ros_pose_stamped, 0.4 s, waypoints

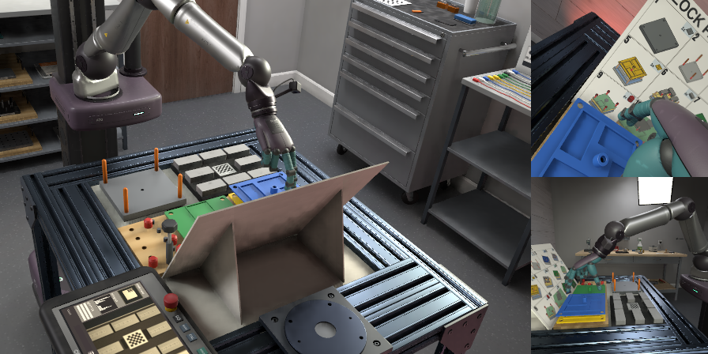R 712 218 963, 0 0 -100, 100 0 0, 96, tips 15 -11 123, 24 104 125, 6 105 125, -10 40 66, -22 39 60. Base. Camera 1597 -443 1643, -69 49 -53, 53 84 9
pose: {position: {x: 0.7115, y: 0.2178, z: 0.9627}, orientation: {x: 0.708, y: 0.706, z: 0.000, w: 0.002}}
gripper: {position: 0.0960}
thumb: {thumb_x: 0.0148, thumb_y: -0.0114, thumb_z: 0.1233}
index: {index_x: 0.0237, index_y: 0.1039, index_z: 0.1249}
middle: {middle_x: 0.0061, middle_y: 0.1046, middle_z: 0.1251}
ring: {ring_x: -0.0098, ring_y: 0.0402, ring_z: 0.0658}
little: {little_x: -0.0215, little_y: 0.0393, little_z: 0.0597}
base: {forward: 0.0000, left: 0.0000, turn_left: 0.000}

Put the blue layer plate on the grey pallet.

pose: {position: {x: 0.7108, y: 0.2169, z: 0.9557}, orientation: {x: 0.708, y: 0.706, z: -0.001, w: 0.002}}
gripper: {position: 0.0641}
thumb: {thumb_x: 0.0150, thumb_y: 0.0082, thumb_z: 0.1247}
index: {index_x: 0.0236, index_y: 0.0828, index_z: 0.1256}
middle: {middle_x: 0.0061, middle_y: 0.0832, middle_z: 0.1251}
ring: {ring_x: -0.0098, ring_y: 0.0402, ring_z: 0.0654}
little: {little_x: -0.0212, little_y: 0.0394, little_z: 0.0591}
base: {forward: 0.0000, left: 0.0001, turn_left: 0.001}
